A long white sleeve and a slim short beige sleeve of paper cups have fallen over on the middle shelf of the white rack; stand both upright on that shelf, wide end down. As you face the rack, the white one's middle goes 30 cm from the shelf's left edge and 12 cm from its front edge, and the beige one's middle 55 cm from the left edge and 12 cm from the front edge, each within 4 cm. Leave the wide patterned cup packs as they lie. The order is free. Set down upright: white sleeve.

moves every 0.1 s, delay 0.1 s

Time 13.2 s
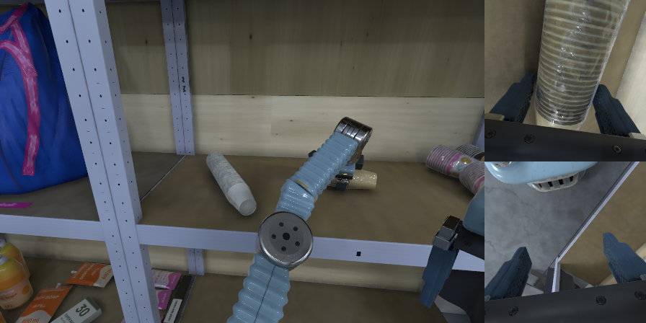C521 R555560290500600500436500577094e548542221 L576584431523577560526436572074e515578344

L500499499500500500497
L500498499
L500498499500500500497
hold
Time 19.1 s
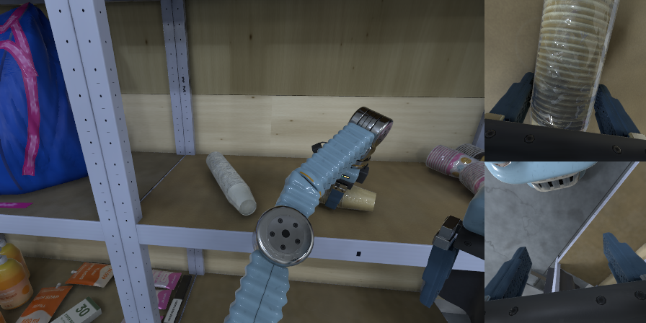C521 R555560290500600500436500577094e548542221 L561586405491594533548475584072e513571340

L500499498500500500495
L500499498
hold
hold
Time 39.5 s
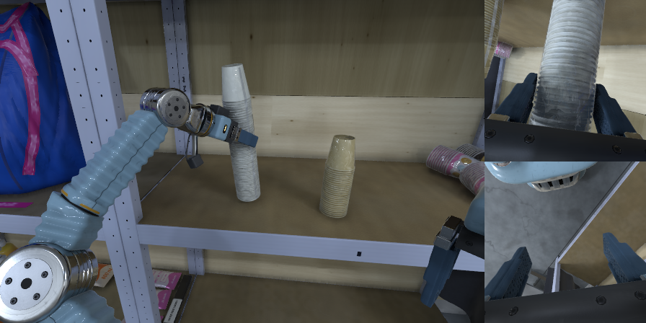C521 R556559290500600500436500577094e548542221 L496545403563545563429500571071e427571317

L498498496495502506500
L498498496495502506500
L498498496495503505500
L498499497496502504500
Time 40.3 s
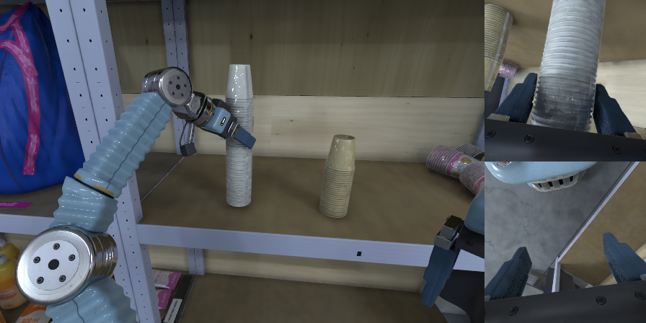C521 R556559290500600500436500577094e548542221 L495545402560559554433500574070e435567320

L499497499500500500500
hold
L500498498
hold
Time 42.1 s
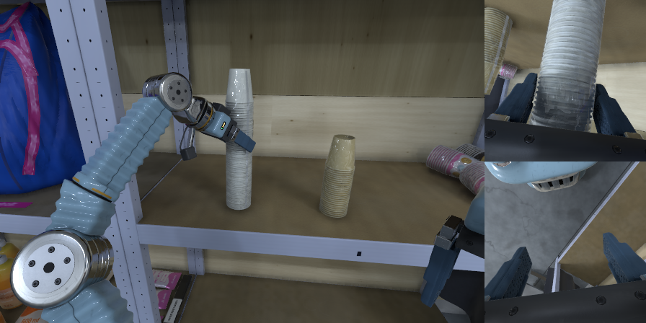C521 R556559290500600500436500577094e548542221 L495547402560559554433500574070e433568320

L499499499
L499499498
L500499498
L500499498
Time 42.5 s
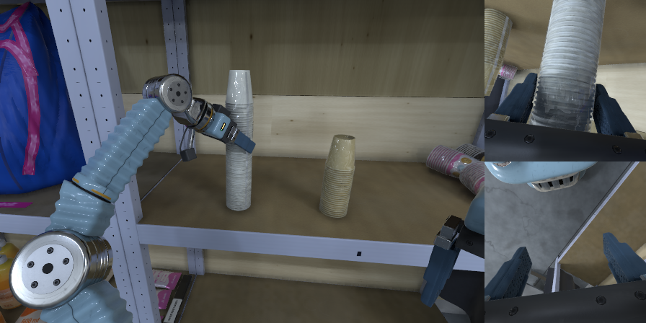C521 R556559290500600500436500577094e548542221 L495548402560559554433500574070e432568320

L500499499
L500499499
hold
L499499498
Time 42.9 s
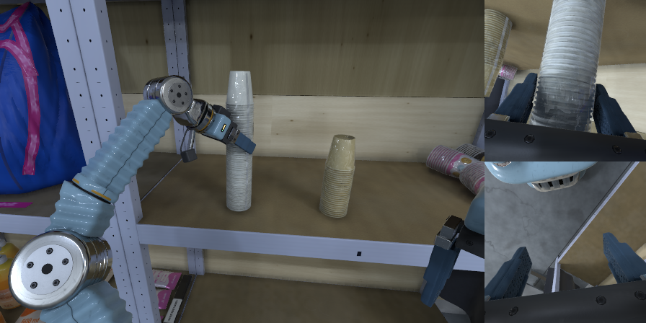C521 R556559290500600500436500577094e548542221 L495549402560559554433500574070e432568320

L499499498
L499500499
hold
L500498499
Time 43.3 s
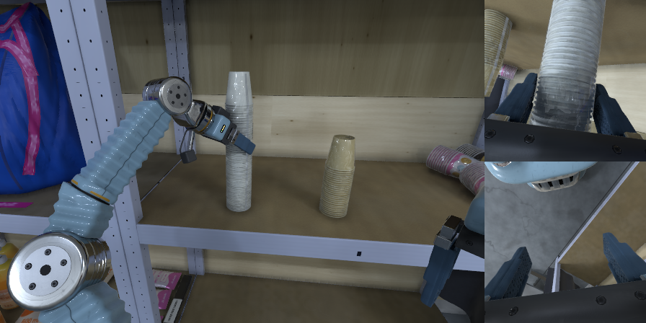C521 R556559290500600500436500577094e548542222 L495549402560559554433500574070e432569320

hold
hold
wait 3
L500498499500500500514
L500498499500500500504
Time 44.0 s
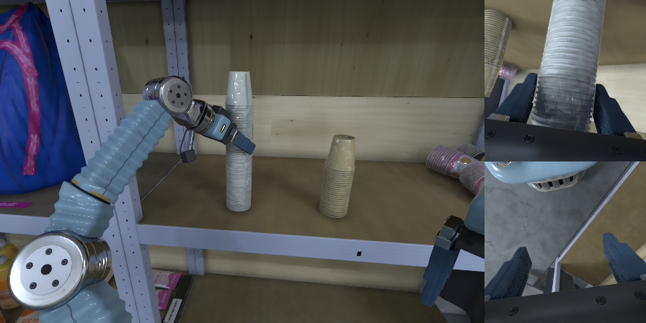C521 R556559290500600500436500577094e548542222 L495549402560559554433500574070e432568320

L500498498500500500520
hold
hold
hold
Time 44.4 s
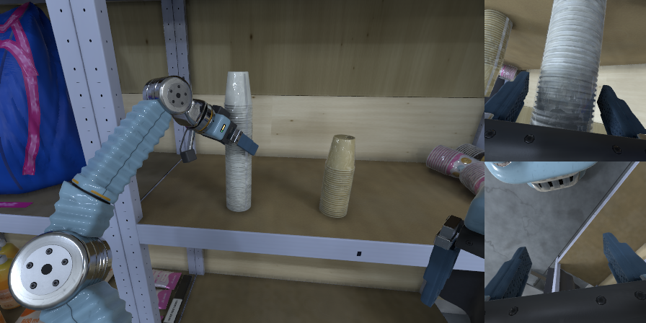C521 R556559290500600500436500577094e548542222 L495549402560559554433500574094e432568320

hold
L498498497
L496497496500500501500e498504504
L494497494499500502500e499504505
L493498492498500502500e500502502
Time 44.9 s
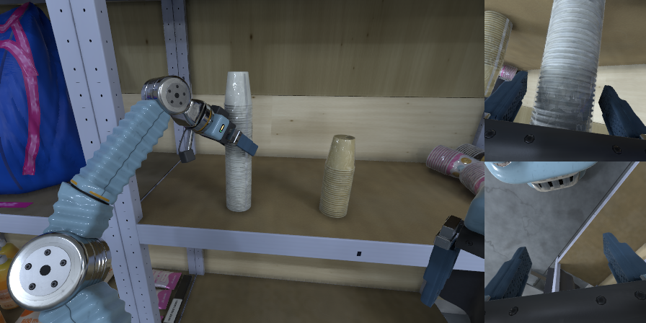C521 R556559290500600500436500577094e548542222 L494549401559560554433500574094e432569321

L490500490497500503500e500500499
L488502488496500505500
L487504486495500506500
L486505485494500506500
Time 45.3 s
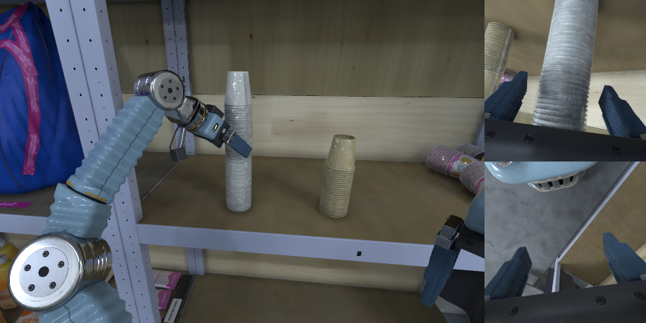C521 R556559290500600500436500577094e548542222 L490549398556565551433500574094e431569320

L484507485494500507500
L483508485493500508500
L484509484492500509500
L484509484492500509500
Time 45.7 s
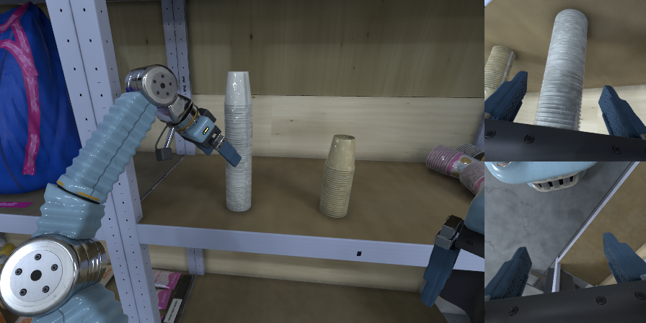C521 R556559290500600500436500577094e548542222 L483553391549575544433500574094e431568318

L485509484493500508500
L486508485493500507500
L488506488494500507500
L491505490495500506500
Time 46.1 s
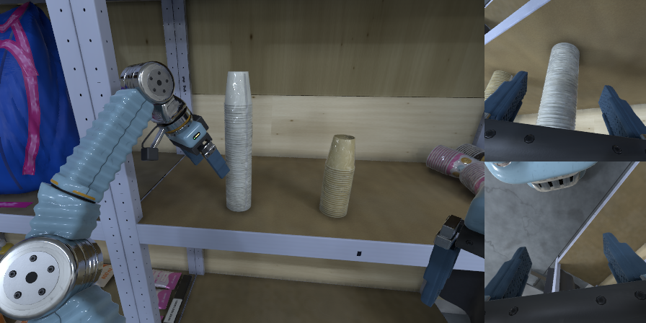C521 R556559290500600500436500577094e548542222 L476557385540585536433500574094e431566316

L493503493496500504500
L495502495
L498500497499500501500
hold
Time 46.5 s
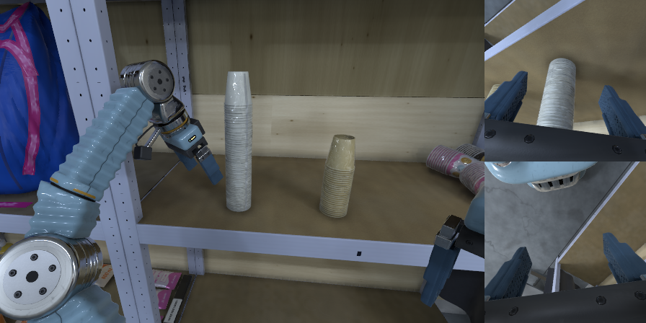C521 R556559290500600500436500577094e548542222 L473560382534589531433500574094e431566315

hold
hold
hold
hold
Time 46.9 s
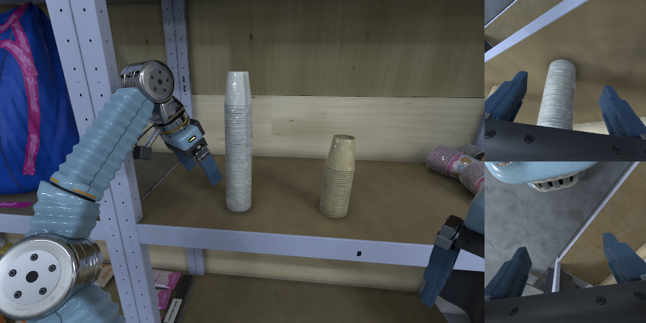C521 R556559290500600500436500577094e548542222 L473560382534589530433500574094e432565315

hold
hold
hold
hold
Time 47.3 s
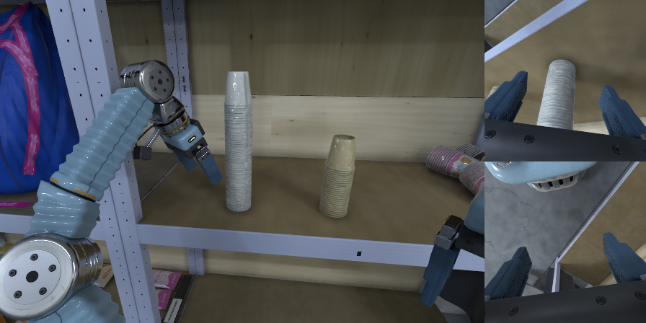C521 R556559290500600500436500577094e548542222 L473560382534589530433500574094e432565315

hold
hold
hold
hold
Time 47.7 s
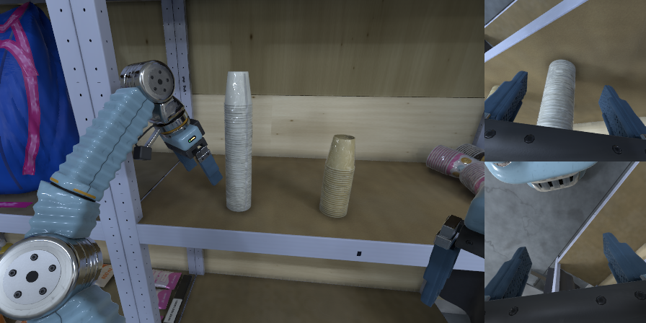C521 R556559290500600500436500577094e548542222 L473560382534589530433500574094e432565315

done
